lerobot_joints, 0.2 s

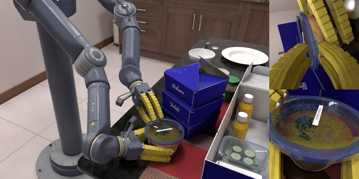R joints 51 6 95 52 147 124 -160, 698 -442 24, 73 63 -27, 66 -75 1, 103. L joints 65 -23 -120 43 -10 -30 -146, 665 -396 77, 65 -68 -35, -24 25 -94, 17. Camera 816 -1118 660, -26 81 -52, 95 31 0
{"right_j1.pos": 51.2, "right_j2.pos": 6.0, "right_j3.pos": 95.1, "right_j4.pos": 52.3, "right_j5.pos": 147.3, "right_j6.pos": 123.8, "right_j7.pos": -160.4, "right_grip.pos": 93, "left_j1.pos": 65.1, "left_j2.pos": -23.0, "left_j3.pos": -120.0, "left_j4.pos": 43.3, "left_j5.pos": -9.7, "left_j6.pos": -30.0, "left_j7.pos": -146.2, "left_grip.pos": 15}

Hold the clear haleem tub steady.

{"right_j1.pos": 51.1, "right_j2.pos": 5.7, "right_j3.pos": 95.2, "right_j4.pos": 52.5, "right_j5.pos": 147.2, "right_j6.pos": 123.6, "right_j7.pos": -160.3, "right_grip.pos": 85, "left_j1.pos": 64.7, "left_j2.pos": -23.3, "left_j3.pos": -119.6, "left_j4.pos": 42.6, "left_j5.pos": -10.2, "left_j6.pos": -30.3, "left_j7.pos": -145.7, "left_grip.pos": 0}
